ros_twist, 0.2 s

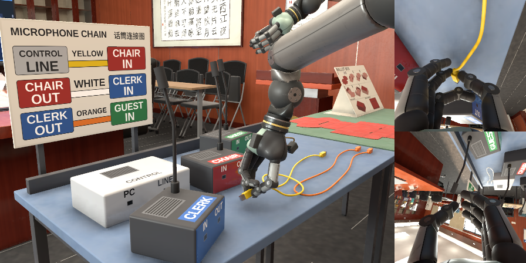R 692 -109 1157, 66 45 -60, -69 68 -25, 4, tips 0 -12 145, 23 10 147, 0 10 147, -23 10 147. L 528 382 822, 21 19 -96, -85 53 -8, 7, tips 0 4 140, 23 -26 146, 0 -21 150, -23 20 112. Base. Camera 304 1112 1135, 44 -87 -22, -89 -45 0

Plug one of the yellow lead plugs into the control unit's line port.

right_twist: {linear: {x: 0.000, y: 0.000, z: 0.000}, angular: {x: 0.00, y: 0.00, z: 0.00}}
right_gripper: {position: 0.004}
right_thumb: {thumb_x: 0.000, thumb_y: 0.000, thumb_z: 0.000}
right_index: {index_x: 0.000, index_y: 0.000, index_z: 0.000}
right_middle: {middle_x: 0.000, middle_y: 0.000, middle_z: 0.000}
right_ring: {ring_x: 0.000, ring_y: 0.000, ring_z: 0.000}
left_twist: {linear: {x: 0.017, y: 0.005, z: 0.061}, angular: {x: 0.35, y: 0.12, z: -0.44}}
left_gripper: {position: 0.000}
left_thumb: {thumb_x: 0.000, thumb_y: 0.000, thumb_z: 0.000}
left_index: {index_x: 0.000, index_y: 0.000, index_z: 0.000}
left_middle: {middle_x: 0.000, middle_y: 0.000, middle_z: 0.000}
left_ring: {ring_x: 0.000, ring_y: 0.000, ring_z: 0.000}
cmd_vel: {linear: {x: 0.000, y: 0.000}, angular: {z: 0.00}}
